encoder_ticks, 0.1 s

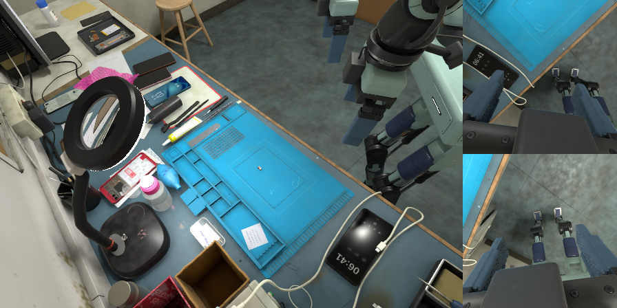R joints -35 30 -2 99 -21 60 44, 362 23 225, 0 0 -100, 0 -100 0, 94. L joints 4 4 -4 109 -20 55 -8, 361 287 256, 12 -3 -99, -16 -99 1, 94. Torso joints 337. Camera 506 630 627, 14 -56 -81, -99 -9 -11
1651,2394,2024,3173,1811,2731,2552,94,2089,2095,2007,3292,1817,2669,1956,94,337

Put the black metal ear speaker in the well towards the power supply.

1651,2394,2024,3173,1811,2732,2552,94,2126,2185,2010,3280,1856,2508,1822,94,337
